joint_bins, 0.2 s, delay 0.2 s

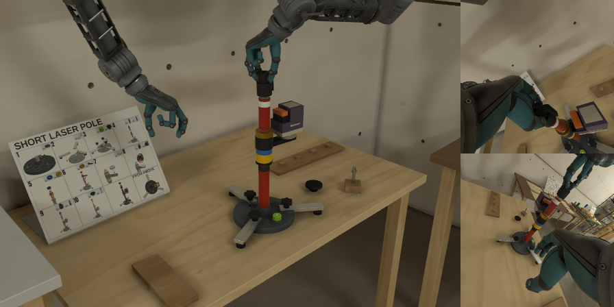R joints -26 96 -76 122 -100 -34 129, 29 -356 293, 0 0 -100, 62 78 0, 57, tips 15 11 124, 24 82 125, 7 83 125, -10 40 66. L joints 50 2 -87 101 86 -87 -73, 173 -129 434, 1 -1 -100, 99 17 0, 23, tips 15 -27 124, 23 -65 125, 6 -65 125, -10 -43 56. Torso joints 635. Base. Camera 1109 -988 805, -71 56 -42, 63 78 -2

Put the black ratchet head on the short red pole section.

128 128 128 128 128 128 128 150 128 128 128 128 128 128 128 128 128 128 128 128 128 128 128 127 128 128 127 20 128 128 128 128 128 128 128 128 128 128 128 128 128 128 128 128
